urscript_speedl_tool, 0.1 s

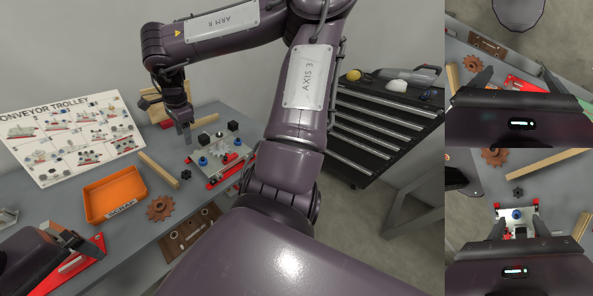R -135 324 413, 1 100 0, -62 0 79, 58. L -249 315 13, 0 100 0, -46 0 -89, 110. Camera 538, 0 68 74, 100 0 0

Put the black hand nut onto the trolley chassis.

speedl(in_tool([0.095, -0.005, 0.166, 0.00, 0.00, 0.00]), a=5) # right
rq_move(121) # right
speedl(in_tool([0.000, 0.000, 0.000, 0.00, 0.00, 0.00]), a=5) # left
rq_move(0) # left
